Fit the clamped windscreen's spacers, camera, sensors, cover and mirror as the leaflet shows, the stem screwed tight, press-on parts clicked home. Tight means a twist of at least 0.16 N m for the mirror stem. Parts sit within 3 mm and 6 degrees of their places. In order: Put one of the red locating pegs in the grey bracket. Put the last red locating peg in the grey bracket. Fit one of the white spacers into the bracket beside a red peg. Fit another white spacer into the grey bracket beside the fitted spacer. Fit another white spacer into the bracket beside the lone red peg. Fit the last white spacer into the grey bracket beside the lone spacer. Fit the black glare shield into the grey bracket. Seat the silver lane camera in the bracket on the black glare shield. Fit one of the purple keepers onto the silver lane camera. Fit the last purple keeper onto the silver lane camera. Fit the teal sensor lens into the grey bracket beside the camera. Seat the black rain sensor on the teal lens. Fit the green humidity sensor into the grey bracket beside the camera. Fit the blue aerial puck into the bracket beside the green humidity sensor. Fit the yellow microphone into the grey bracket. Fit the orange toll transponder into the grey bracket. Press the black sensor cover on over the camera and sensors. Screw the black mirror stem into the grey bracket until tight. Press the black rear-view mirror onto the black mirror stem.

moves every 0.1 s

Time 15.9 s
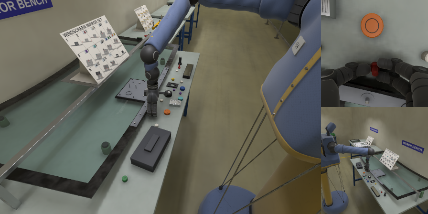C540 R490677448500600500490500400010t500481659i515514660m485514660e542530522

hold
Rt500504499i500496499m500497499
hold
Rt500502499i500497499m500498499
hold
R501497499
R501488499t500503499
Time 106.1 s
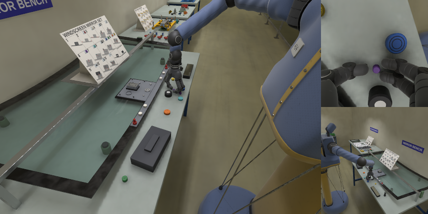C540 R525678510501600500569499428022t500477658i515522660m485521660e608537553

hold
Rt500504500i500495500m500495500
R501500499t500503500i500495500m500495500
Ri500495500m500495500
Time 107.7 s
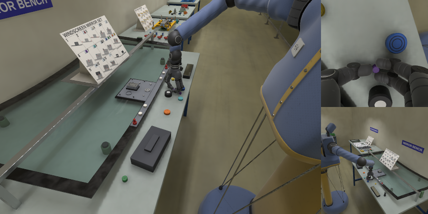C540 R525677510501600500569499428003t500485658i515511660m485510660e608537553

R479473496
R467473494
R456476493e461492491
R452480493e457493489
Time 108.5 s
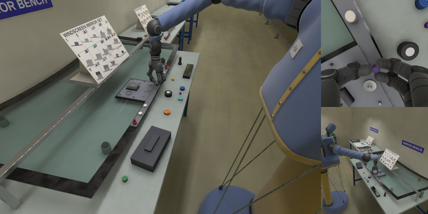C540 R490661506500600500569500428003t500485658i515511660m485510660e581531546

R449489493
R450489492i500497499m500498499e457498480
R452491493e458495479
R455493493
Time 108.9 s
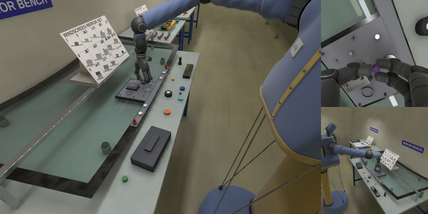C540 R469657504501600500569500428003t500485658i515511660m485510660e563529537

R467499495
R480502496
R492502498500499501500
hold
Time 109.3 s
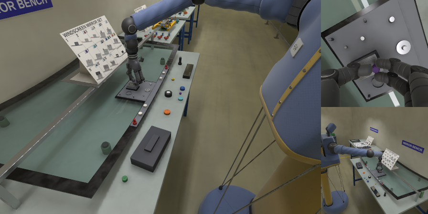C540 R459658503500600500569500428003t500485658i515511660m485510660e555530532

hold
hold
hold
R501500499
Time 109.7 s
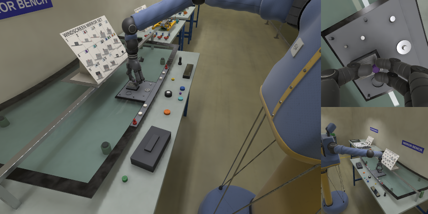C540 R458658503500600500570500428003t500485658i515511660m485510660e555530532

R501501499501501500500
R501502499
R501503499
R501504499
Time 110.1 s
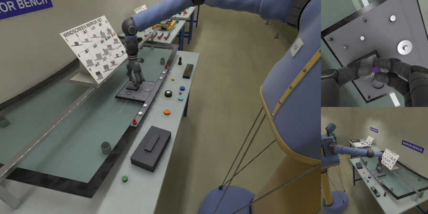C540 R459659503500600501569501428003t500485658i515511660m485510660e555531532

R501504499
R500504499500500500500
R500504499
R501504499
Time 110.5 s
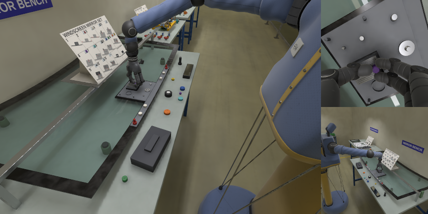C540 R458662503500600501569500428003t500485658i515511660m485510660e554532532

R501504499500500500500
R501498499
hold
hold
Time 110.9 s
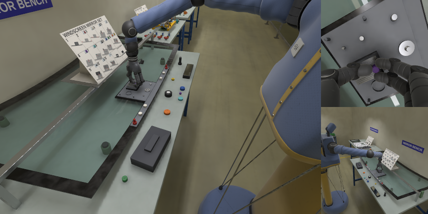C540 R458662503500600500569500428003t500485658i515510660m485510659e554532532

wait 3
Rt500501500i500499500
Rt500501500i500499500m500500499
Rt500498500i500502500m500502500
Rt500497500i500503500m500503500
Rt500496500i500504500m500504500
Rt500491501i500510500m500511500
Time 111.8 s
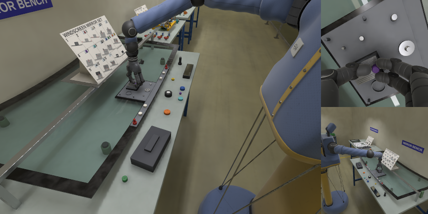C540 R459662503500600501569500428008t500482658i515513660m485512659e554532532

Rt500490502i500512500
Rt500491501
Ri500503500m500503501
Ri500499500
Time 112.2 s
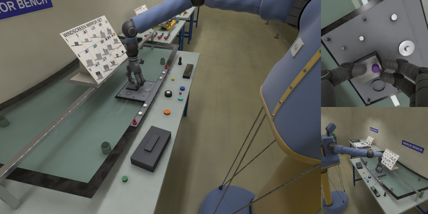C540 R459662503500600501569500428028t500472658i515524660m485522660e554532532

R501494499
R503485499
R511482498t500504500m500499500
R524486497t500507498i500498499m500497499
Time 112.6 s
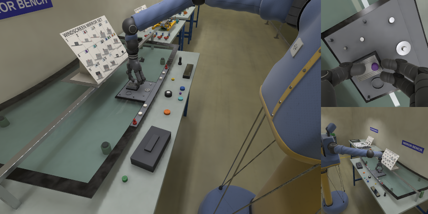C540 R460657503500600501569500428028t500472659i515522660m485522660e557530533

R538495497500499500500t500503499i500499500m500499499
R548502498t500504499i500497500m500498499
R553506498500499499500t500501501i500501501m500501501e535503519
R554508497e535503518
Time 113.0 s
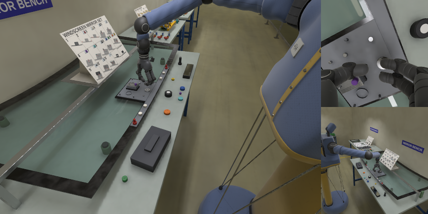C540 R479658502500600501570501428021t500477658i515520660m485520660e571530541

R553509496499499499500e536505517
R553509496m500501500e539506516
R553508497500499500500e540506515
R554509497500499500500e541505514
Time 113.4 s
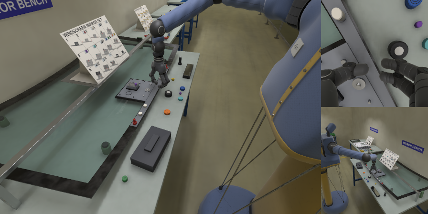C540 R501662501500600501571501429022t500477659i515522660m485522660e587532548

R554510497
R553510497499499499500
R552511497
R548511497500499499500
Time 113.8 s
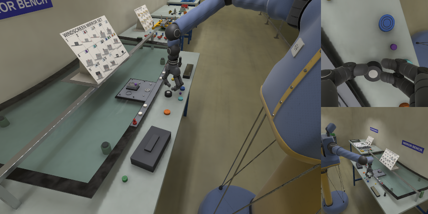C540 R523666500500600500572500430022t500477659i515522660m485522660e605534553

R540512497e528504505
R527512497
R515509498
R506504499
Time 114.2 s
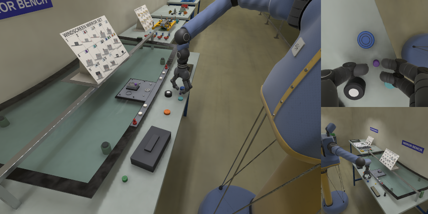C540 R535672499501600501572500431022t500477659i515522660m485522660e613536554

hold
hold
hold
R500499499
R500501499500499501500
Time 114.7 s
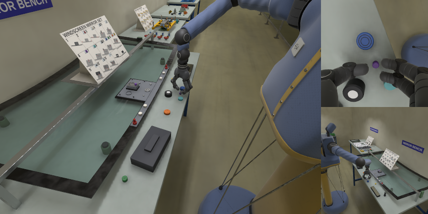C540 R535672500501600501572500431022t500477659i515522660m485522660e613536554

R500503499
R500504499
R500504498
R501504498
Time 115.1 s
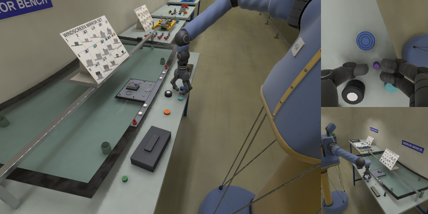C540 R535674500500600500573500431022t500477659i515522660m485522660e613537554

R501504499
R501504499
R501504499
R501504499
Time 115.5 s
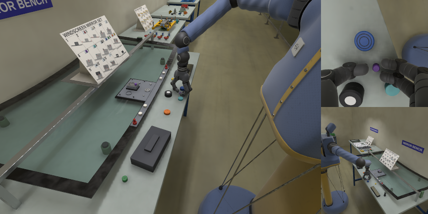C540 R535677500500600500573500431022t500477659i515522660m485522660e612538554

R500504499
hold
R501498499
Rt500499500
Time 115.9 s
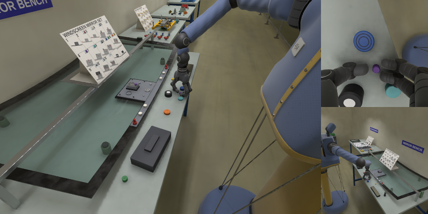C540 R535678500500600500573500431022t500477659i515522660m485522660e612538554

hold
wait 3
R500499499t500504500i500497500m500497500
Rt500505500i500495500m500495500
Rt500505500i500495500m500495500
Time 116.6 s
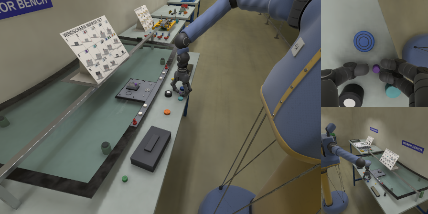C540 R535678500500600500573500431018t500479659i515520660m485519660e612538554

Rt500504500i500495500m500495500
Rt500503500i500495500m500495500
Rt500503500i500495500m500495500
Rt500503500i500495500m500495500
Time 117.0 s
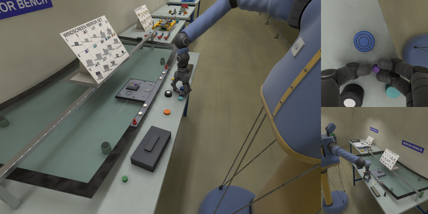C540 R535678500500600500573500431008t500483659i515514660m485513660e612538554

R500500499t500504500i500495500m500495500
Rt500499500i500499500m500495500
Rt500500499m500499500
R501499499t500502499i500499499m500499499
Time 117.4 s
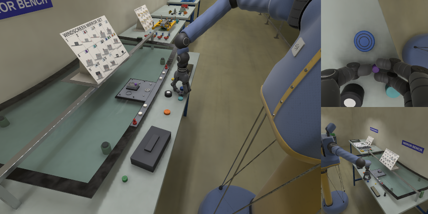C540 R535678500500600500573500431004t500484659i515511660m485510660e612538554

R501499499t500503499i500498499
Rt500504499i500497499m500498499
hold
hold
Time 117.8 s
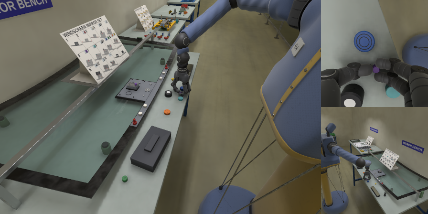C540 R535678500500600500573500431002t500485658i515511660m485510660e612538554

R496491499499501500500
R490482499499503500500
R476477501500505500500
R464477501500507499500
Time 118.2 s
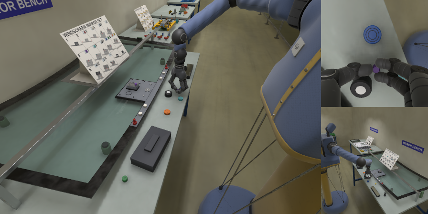C540 R528671500500600500569500428002t500485659i515510660m485510660e610537554

R454479502500508499500e466492494
R451482502500509500500
R450484503501509500500
R450485503501508500500
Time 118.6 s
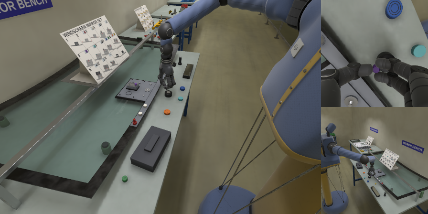C540 R507664502500600499559499419002t500485659i515510660m485510660e596534551

R449485502501508500500
R450486503501509500500e461494486
R449486502500509500500
R450487502500508501500
